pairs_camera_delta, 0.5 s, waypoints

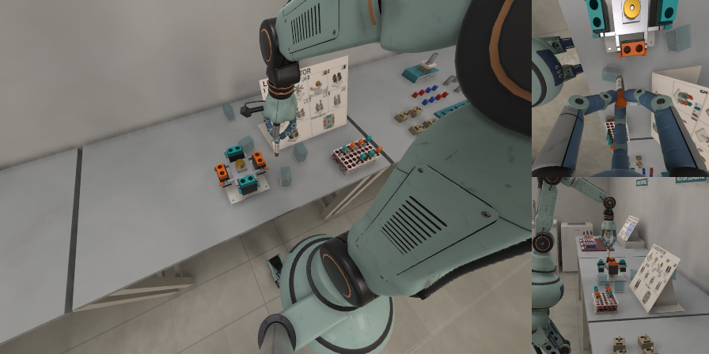R 37 -126 547, 2 50 86, 23 -84 49, 10, tips 0 -13 146, 13 7 146, -11 6 146. Base. Camera 665, 0 -50 -87

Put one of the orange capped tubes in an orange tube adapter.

position x=-61 y=+12 z=+18 rotation rx=+0.0 ry=-3.9 rz=-5.2 grip=-10 thumb thumb_x=+0 thumb_y=+11 thumb_z=-5 index index_x=-15 index_y=-8 index_z=-9 middle middle_x=+14 middle_y=-9 middle_z=-8 | base forward=+0 left=+0 turn_left=+0.0
